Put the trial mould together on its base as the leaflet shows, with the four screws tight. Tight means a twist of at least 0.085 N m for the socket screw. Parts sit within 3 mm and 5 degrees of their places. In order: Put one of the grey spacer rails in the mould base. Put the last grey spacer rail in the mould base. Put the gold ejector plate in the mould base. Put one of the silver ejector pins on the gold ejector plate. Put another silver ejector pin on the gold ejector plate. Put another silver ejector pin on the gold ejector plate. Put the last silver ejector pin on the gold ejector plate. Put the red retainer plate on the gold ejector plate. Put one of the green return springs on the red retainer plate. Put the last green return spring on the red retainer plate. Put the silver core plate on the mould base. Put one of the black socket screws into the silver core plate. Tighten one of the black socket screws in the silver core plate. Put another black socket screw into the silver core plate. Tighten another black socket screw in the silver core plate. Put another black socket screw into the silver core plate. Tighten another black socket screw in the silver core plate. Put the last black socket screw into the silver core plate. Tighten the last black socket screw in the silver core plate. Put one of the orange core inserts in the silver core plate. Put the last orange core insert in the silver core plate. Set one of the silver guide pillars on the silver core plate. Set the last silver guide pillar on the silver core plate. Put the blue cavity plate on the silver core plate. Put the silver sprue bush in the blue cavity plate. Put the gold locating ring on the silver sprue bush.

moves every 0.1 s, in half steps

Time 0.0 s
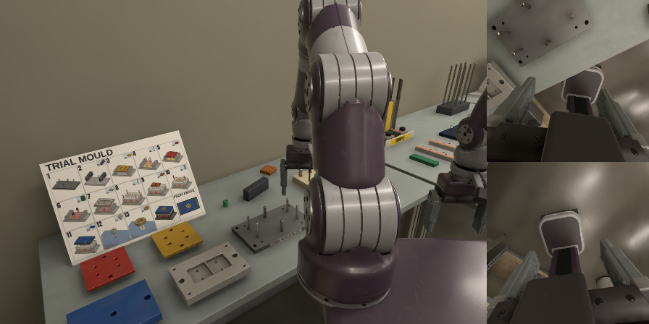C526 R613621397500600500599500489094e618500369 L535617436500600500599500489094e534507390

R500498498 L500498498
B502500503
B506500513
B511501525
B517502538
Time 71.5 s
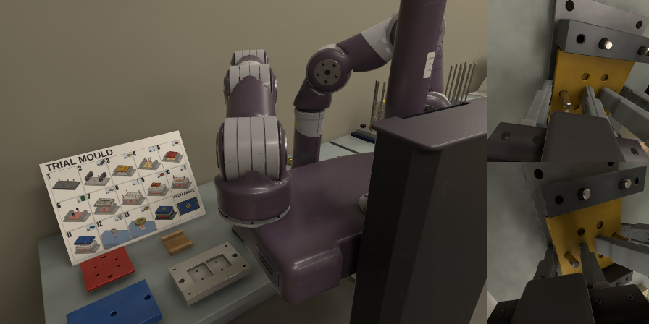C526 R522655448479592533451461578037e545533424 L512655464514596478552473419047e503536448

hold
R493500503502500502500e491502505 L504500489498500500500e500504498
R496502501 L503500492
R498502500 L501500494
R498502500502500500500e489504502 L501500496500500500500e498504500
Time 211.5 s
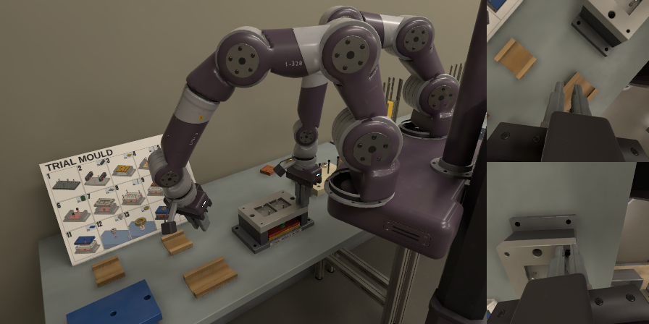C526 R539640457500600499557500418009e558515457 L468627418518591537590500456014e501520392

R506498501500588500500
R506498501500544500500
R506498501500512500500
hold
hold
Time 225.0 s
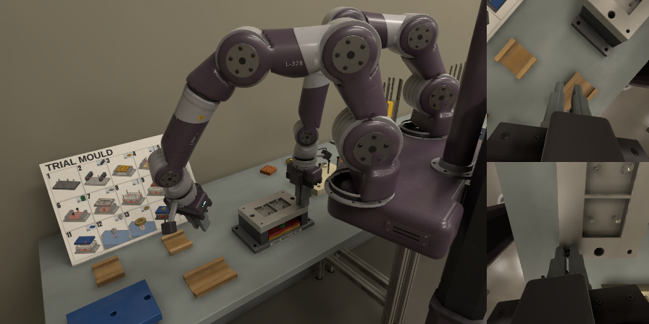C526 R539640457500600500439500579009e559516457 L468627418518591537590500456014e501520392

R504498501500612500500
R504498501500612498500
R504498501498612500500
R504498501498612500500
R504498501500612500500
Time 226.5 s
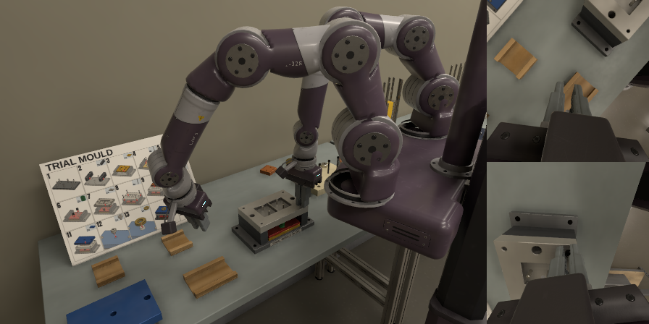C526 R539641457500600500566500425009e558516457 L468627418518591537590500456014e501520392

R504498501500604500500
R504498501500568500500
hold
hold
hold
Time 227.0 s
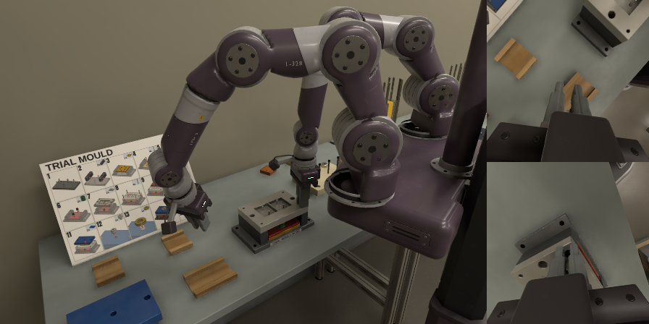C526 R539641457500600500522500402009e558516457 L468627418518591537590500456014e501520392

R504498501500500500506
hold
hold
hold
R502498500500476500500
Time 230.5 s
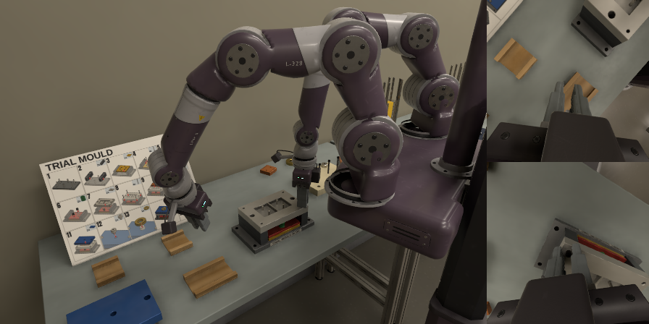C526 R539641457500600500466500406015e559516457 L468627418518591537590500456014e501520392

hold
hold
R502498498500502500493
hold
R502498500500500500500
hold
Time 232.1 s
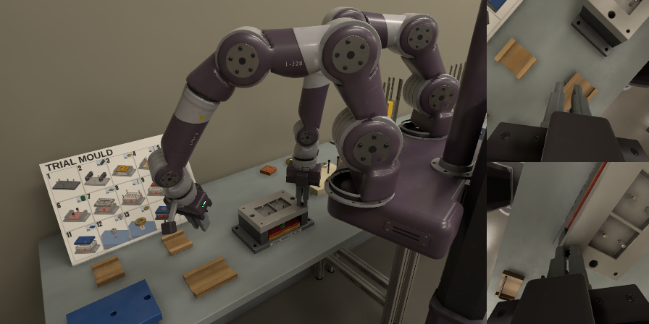C526 R539640457500600500409500541009e559516456 L468627418518591537590500456014e501520392

R504500501500612500500
R504500501500612500500
R504500501498612500500
R504500501498612500500
R504500501500612500500
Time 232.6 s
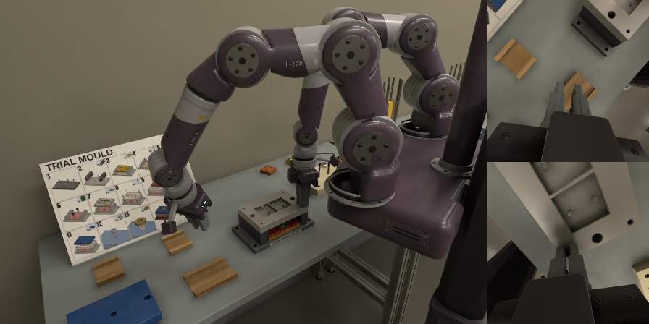C526 R539641457500600499487501599009e559516457 L468627418518591537590500456014e501520392

R504500501500612498500
R504500501500610500500
R504500501500612500500
R504500501500612500500
R504500501500610500500
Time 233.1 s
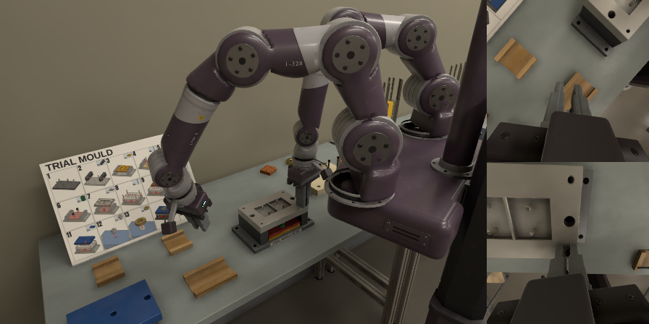C526 R539641457500600500578500563009e558516457 L468627418518591537590500456014e501520392

R504500501500612500500
R504500501500612500500
R504500501500612500500
R504500501500610500500
R504500501498612500500
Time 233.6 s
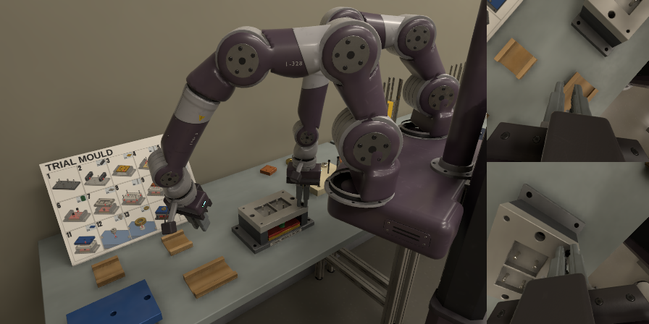C526 R539641457500600500594500467009e558516457 L468627418518591537590500456014e501520392

R504500501498612500500
R504500501500612500500
R504500501502612498500
R504500501500588500500
R504500501500542500500
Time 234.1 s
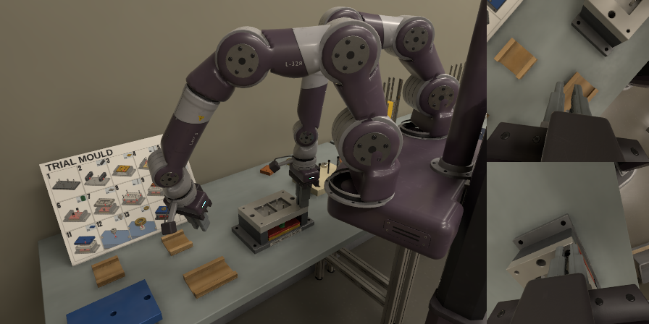C526 R539641457500600499527500404009e557516457 L468627418518591537590500456014e501520392

hold
hold
hold
R504500501500500500506
hold
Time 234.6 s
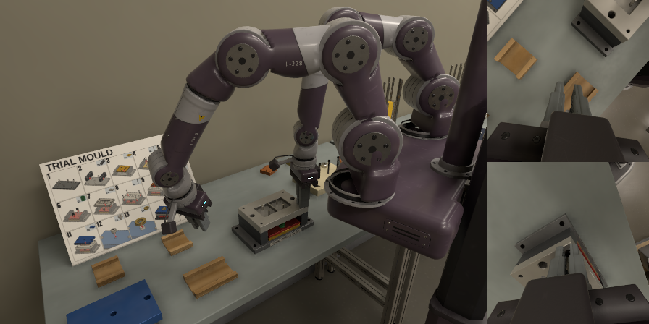C526 R539641457500600500522500402015e557516457 L468627418518591537590500456014e501520392

hold
hold
R502498500500476500500
R502498500500432500500
R502498500500400502500
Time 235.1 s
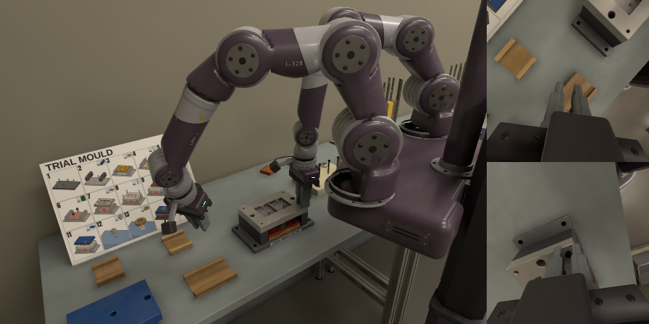C526 R539641457500600500542499409015e557516457 L468627418518591537590500456014e501520392

R502498498500390502500
R502498500500388502500
R502498500500388500500
R502498500500390500500
R502498500500388500500
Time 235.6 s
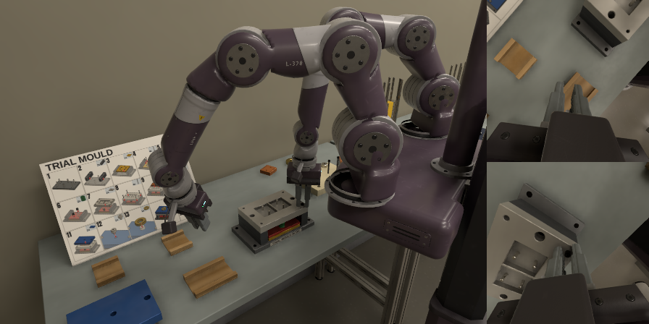C526 R539641457500600500599500488015e558516457 L468627418518591537590500456014e501520392

R502498500500388500500
R502500500500388500500
R502500500500390500500
R504498501500388502500
R502498500500388502500
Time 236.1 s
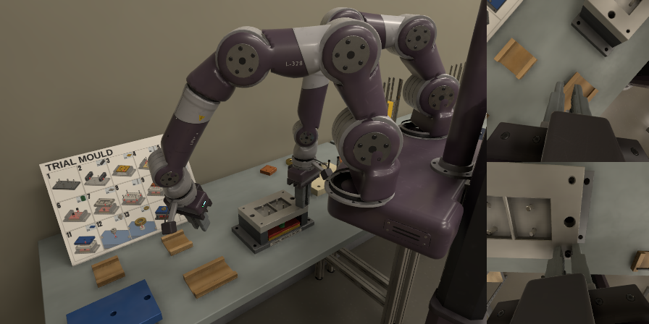C526 R539641457500600500562500578015e558516457 L468627418518591537590500456014e501520392

R502498498500388500500
R502498498500388500500
R504498501500390500500
R504498501500390500500
R502498500500388500500
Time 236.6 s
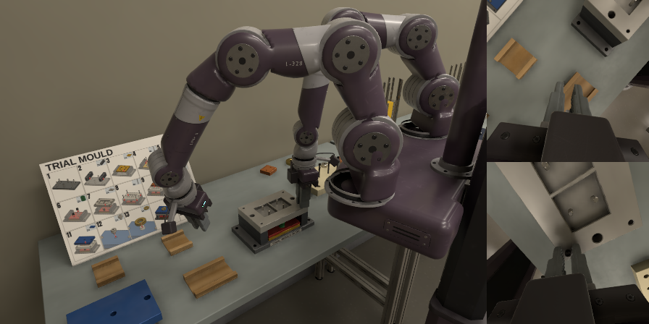C526 R539641457500600499466501594015e559516457 L468627418518591537590500456014e501520392

R502498500500388502500
R502498500500388502500
R504498501502390502500
R504500501502390500500
R504500501500388500500
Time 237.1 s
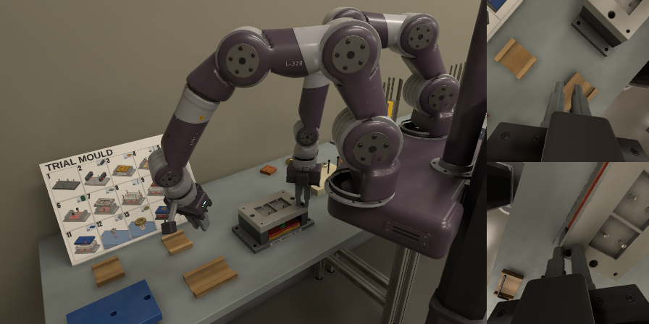C526 R539641457500600500402500520015e559516456 L468627418518591537590500456014e501520392

R502498500500388500500
R502498500500388502500
R502500500500388502500
R502500500500390500500
R502498500500388500500
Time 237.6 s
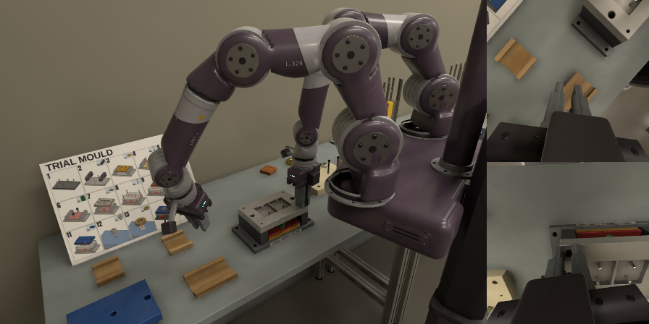C526 R539641457500600500432500427015e559517457 L468627418518591537590500456014e501520392

R502498500500412502500
R504498501500456502500
hold
hold
hold
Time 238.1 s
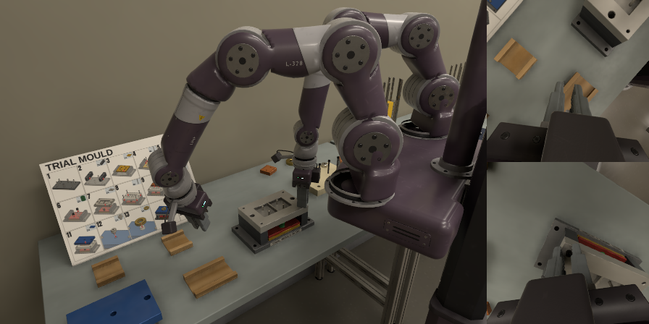C526 R539641457500600500465499406015e560516457 L468627418518591537590500456014e501520392

R502498500500500500493
hold
hold
hold
R504500501500526500500
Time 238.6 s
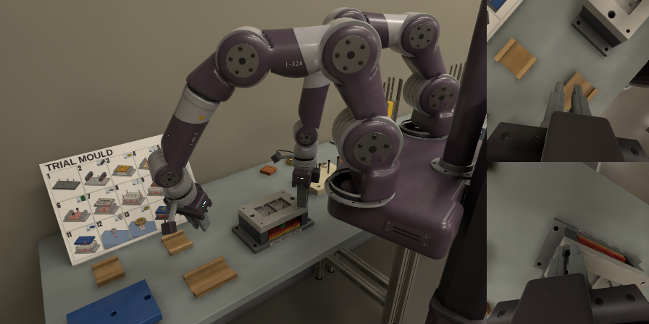C526 R539641457500600499464499407009e560516457 L468627418518591537590500456014e501520392

R504500501500568500500
R504500501500600500500
R504500501500610500500
R504500501500612498500
R504498501500610498500
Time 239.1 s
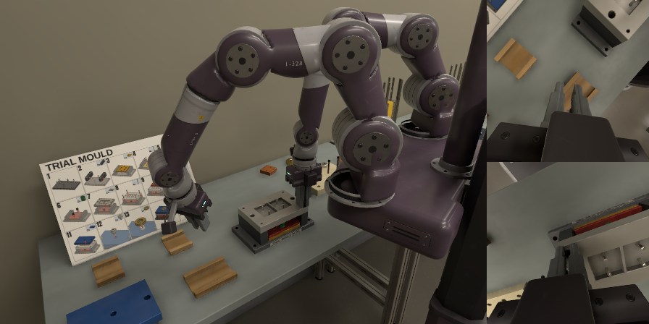C526 R539641457500600500404500472009e559516457 L468627418518591537590500456014e501520392

R504498501500610500500
R504498501500612500500
R504498499500614498500
R502498498500612498500
R502498500500612500500
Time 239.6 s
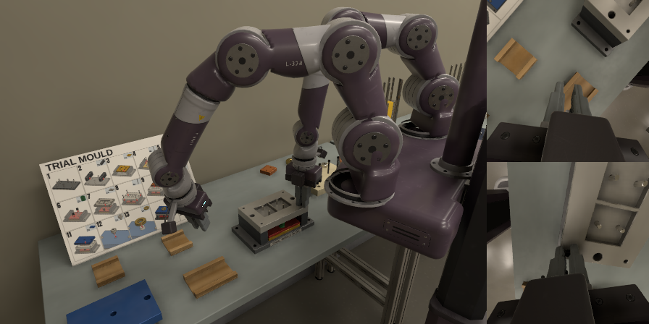C526 R539641457500600500425500567009e559516456 L468627418518591537590500456014e501520392

R504498501500612500500
R504498501500612500500
R502500500500614500500
R502500500500612500500
R502500500498610500500
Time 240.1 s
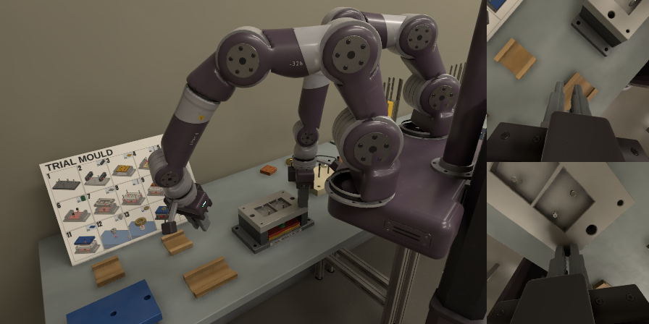C526 R539641457500600500508500600010e559516456 L468627418518591537590500456014e501520392

R502500500498612500500
R502498500500612500500
R504498501500612500500
R504500501500614500500
R504500501500612500500
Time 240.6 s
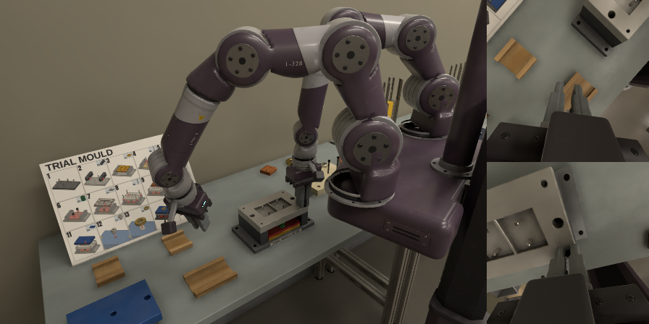C526 R539641457500600499594500535010e558516457 L468627418518591537590500456014e501520392

R504500501500612500500
R504500501500610500500
R504498501500612500500
R504498501500610500500
R502498500500612500500
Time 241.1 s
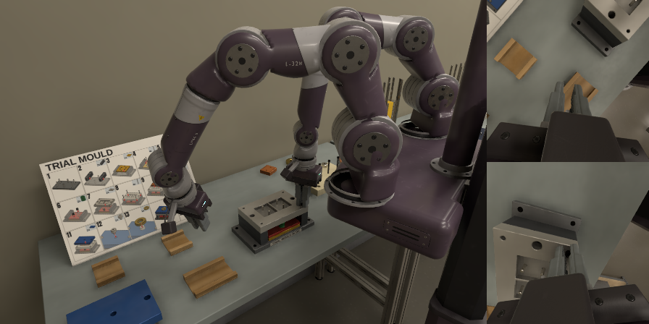C526 R539641457500600499580500440010e558516457 L468627418518591537590500456014e501520392

R502498500500612500500
R502500500500612500500
R502500500500588500500
R502500500500546500500
hold
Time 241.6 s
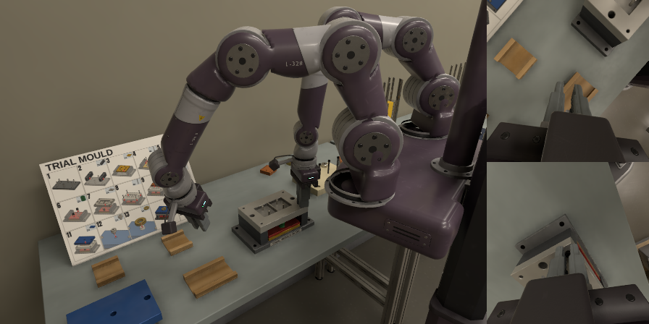C526 R539641457500600499521499402009e557516457 L468627418518591537590500456014e501520392

hold
hold
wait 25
R502498500500500500505
hold
hold
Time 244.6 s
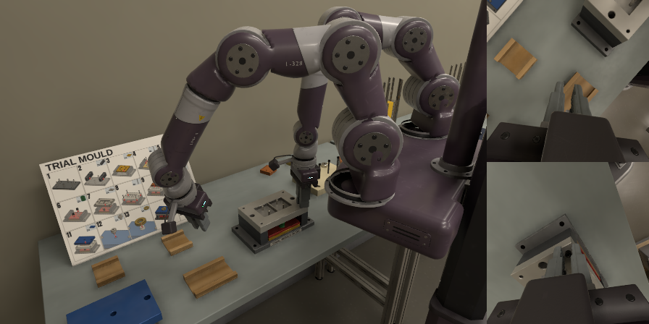C526 R539641457500600499521499402014e557516457 L468627418518591537590500456014e501520392

hold
R504500501500476500500
R502500500500434500500
R502498498500402502500
R502498498500388502500
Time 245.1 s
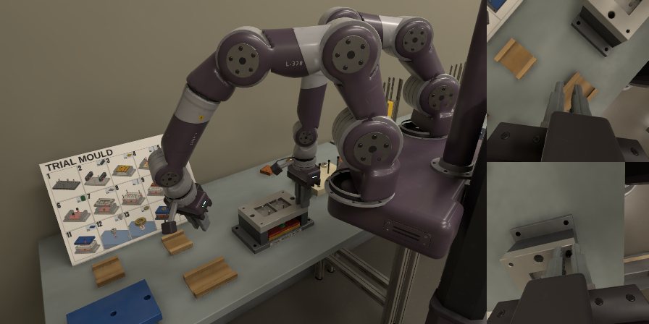C526 R539641457500600499550499413014e557516457 L468627418518591537590500456014e501520392

R504500501500388500500
R504500501500388500500
R504500501500390502500
R502500500500390502500
R500500498500388500500
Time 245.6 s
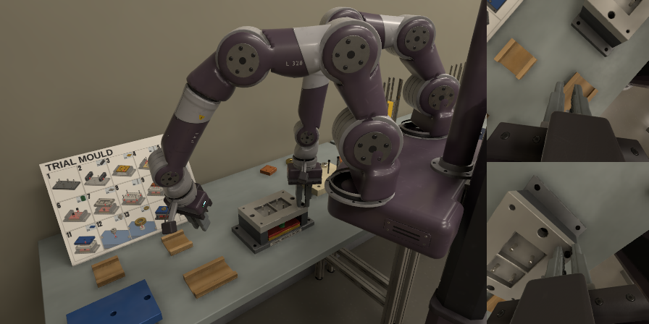C526 R539641457500600499600500507014e558516457 L468627418518591537590500456014e501520392

R500500498500388500500
R502500500500388500500
R504500503500388500500
R504500503500388500500
R504498501500390502500
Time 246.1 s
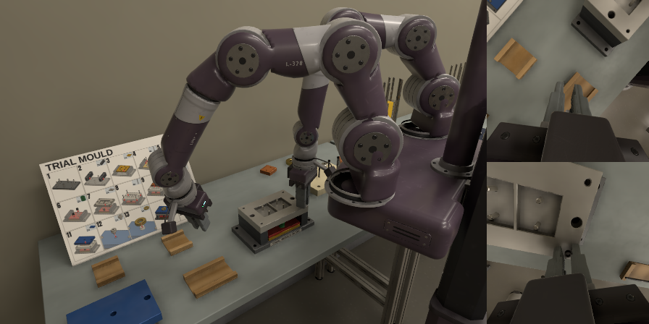C526 R539641457500600500555500584014e558516457 L468627418518591537590500456014e501520392

R502498500500388500500
R502498500500388500500
R502498498500388500500
R504498499500390500500
R504498501500388502500
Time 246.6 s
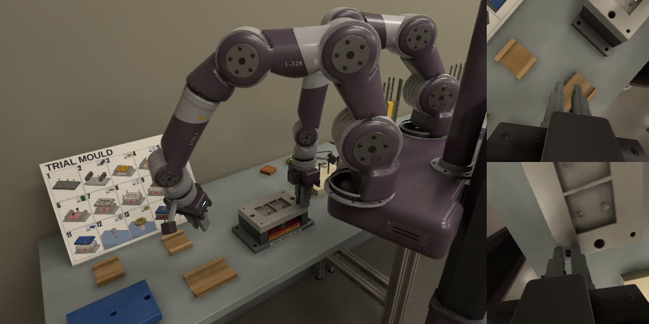C526 R539641457500600500458501591014e559516457 L468627418518591537590500456014e501520392

R502498500500388502500
R502498500500388500500
R502500500502388500500
R502500500500390502500
R502500500500388502500
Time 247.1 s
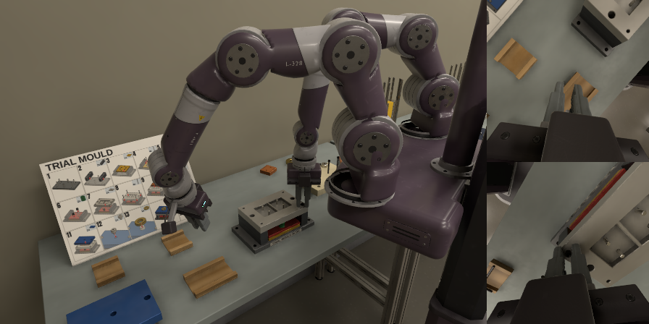C526 R539641457500600500400500501014e559516457 L468627418518591537590500456014e501520392

R504498501500390500500
R504500501500388500500
R502500500500388502500
R502498500500388502500
R502498500500414502500
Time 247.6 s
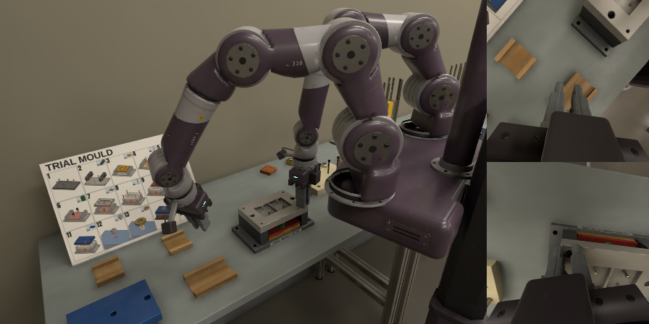C526 R539641457500600500446500416014e559517457 L468627418518591537590500456014e501520392

R502500500500456500500
hold
hold
R502498498500500500494
hold
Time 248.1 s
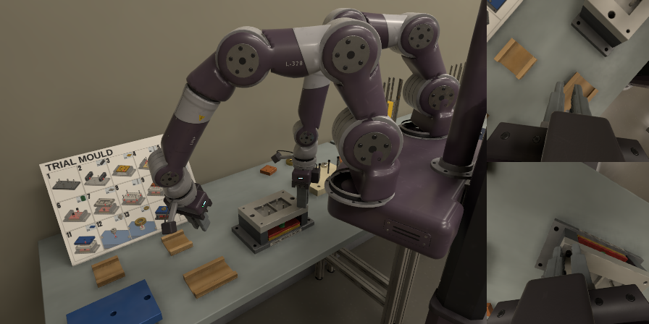C526 R539641457500600500464500407009e560517457 L468627418518591537590500456014e501520392

hold
hold
R504498501500508502497
R504500501500546502500
R504500501500586500500
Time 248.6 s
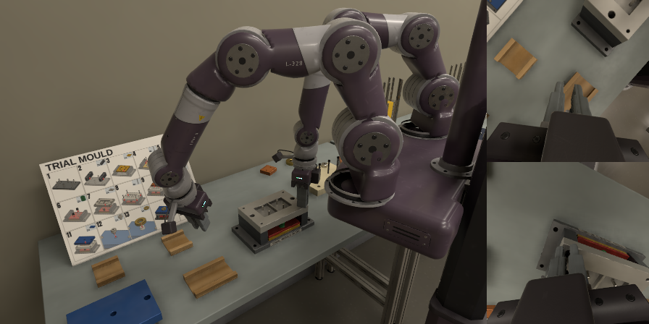C526 R539641457500600500452499412009e560517457 L468627418518591537590500456014e501520392

R504500501500606498500
R504500501500610500500
R504498503500610500506
R504498501500610500500
R504498501500610498500
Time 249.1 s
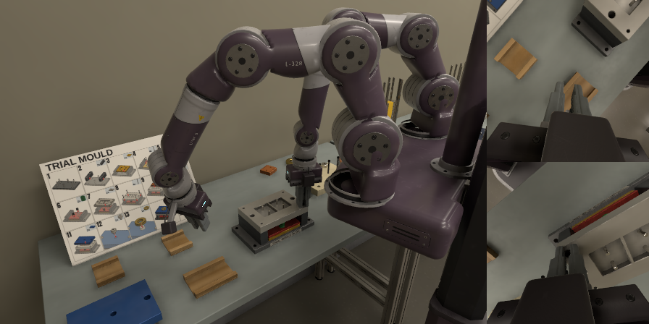C526 R539641457499600500400499492009e559516457 L468627418518591537590500456014e501520392

R504498501500608498500
R504500501500610500500
R504500501500612500500e492498501 Le500502500
R502500500498612500500
R502500500498608500500
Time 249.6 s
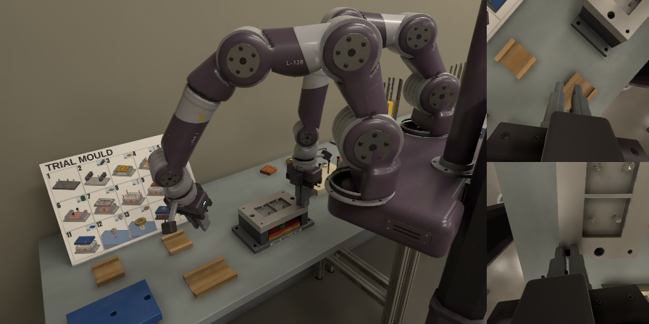C526 R539641457500600500439500579009e558516457 L468627418518591537590500456014e501520392

R502500500500610500500
R502500500500610500500
R502500500500610500500
R502500500500602500500
R502500500500564500500
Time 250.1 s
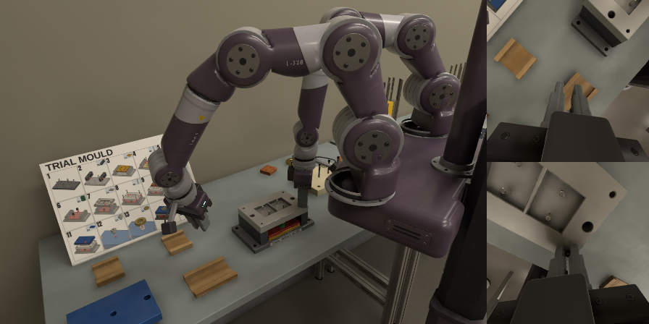C526 R539641457500600500532500595009e558516457 L468627418518591537590500456014e501520392

R502500500500524500500
hold
hold
R502500500500500500490
hold
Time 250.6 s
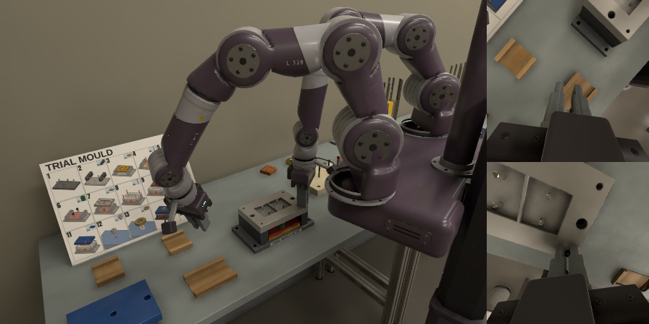C526 R539641457500600500542500591009e557516456 L468627418518591537590500456014e501520392

R502500500500506500500
R502500500500544500500
R502500500500586500500
R502500500500610502500
R502500500500612500500
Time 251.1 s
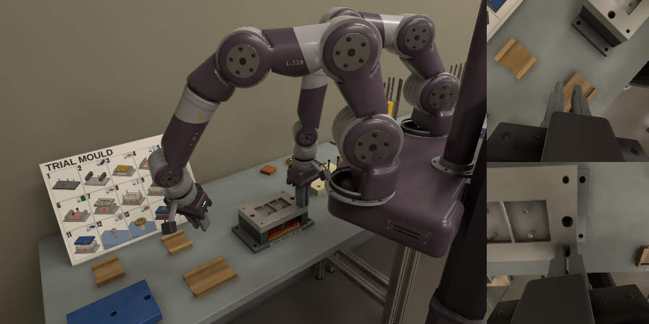C526 R539641457500600500581500558009e557516457 L468627418518591537590500456014e501520392

R502498500500612500500
R502498500500614500500
R502498500500612500500
R502498500500612500500
R502498500500612502500
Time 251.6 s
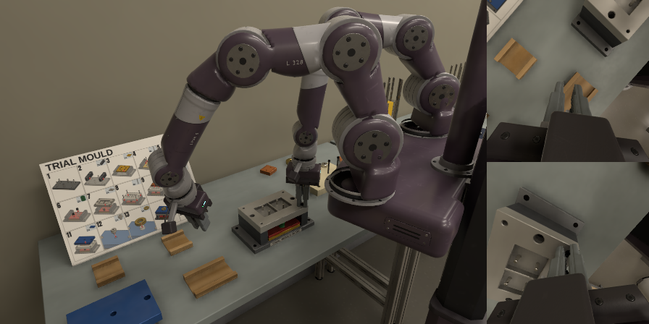C526 R539641457501600500592499461009e557516457 L468627418518591537590500456014e501520392

R504498501500614502500
R504498501500612500500
R504498501500606498500
R502498500500566500500
R502500500502526500500
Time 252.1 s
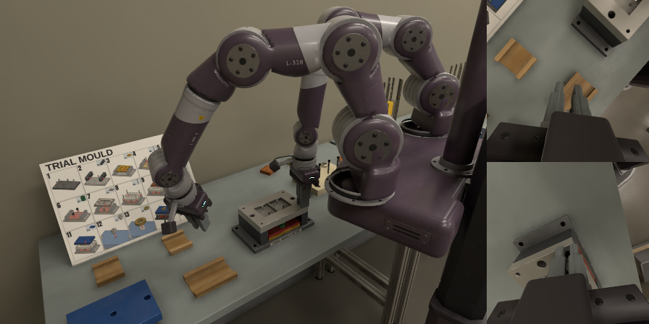C526 R539641457500600499527499404009e556516457 L468627418518591537590500456014e501520392

hold
hold
hold
hold
hold
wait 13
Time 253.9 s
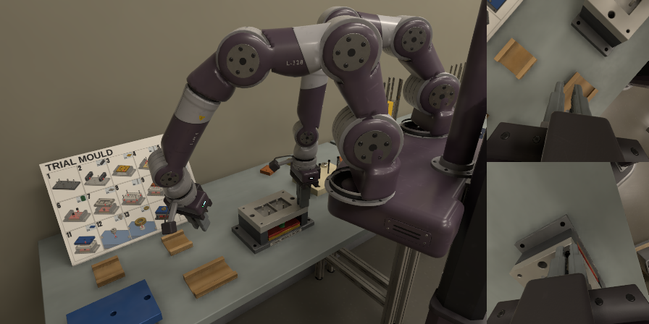C526 R539641457500600500525500403008e556516457 L468627418518591537590500456014e501520392

R502500500500500502515
R502500500500500502506
hold
hold
hold
R504498501500468500500
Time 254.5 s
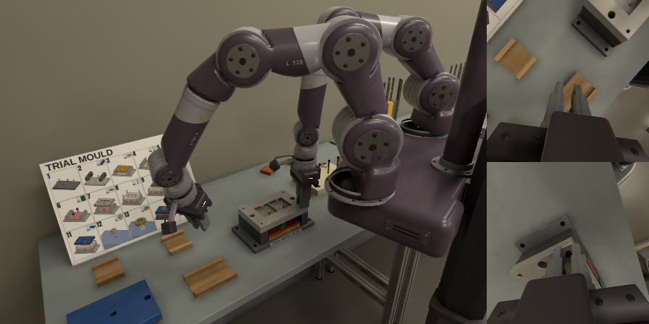C526 R539641457500600500525500403014e556516457 L468627418518591537590500456014e501520392

R504498501500426500500
R502498500500400500500
R502498498500392500500
R502498498500392500500
R502500498500392500500
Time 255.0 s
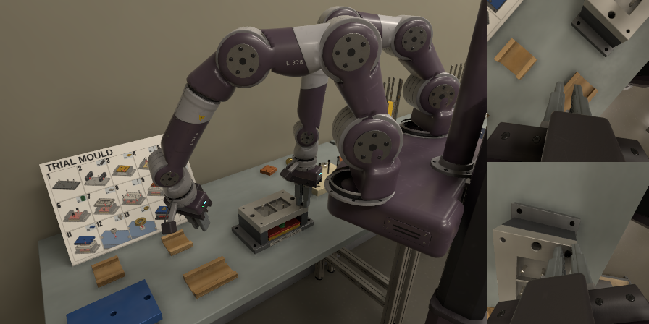C526 R539641457500600500589500454014e556516456 L468627418518591537590500456014e501520392

R502500500500392500500
R502498500500390500500e508502501
R504498501500392500500
R504498501500392500500
R502500500500394500500
